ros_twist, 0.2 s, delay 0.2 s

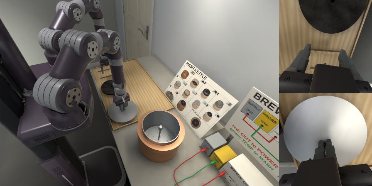R 310 49 45, 0 0 -100, 98 18 0, 7. L 318 418 106, -1 0 -100, -100 9 0, 70. Base. Camera 151 -585 819, 29 65 -70, 91 -40 0

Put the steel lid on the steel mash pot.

right_twist: {linear: {x: 0.022, y: -0.061, z: 0.182}, angular: {x: 0.00, y: 0.00, z: 0.00}}
right_gripper: {position: 0.000}
left_twist: {linear: {x: 0.000, y: 0.000, z: 0.000}, angular: {x: 0.00, y: 0.00, z: 0.00}}
left_gripper: {position: 0.070}
cmd_vel: {linear: {x: 0.000, y: 0.000}, angular: {z: 0.00}}
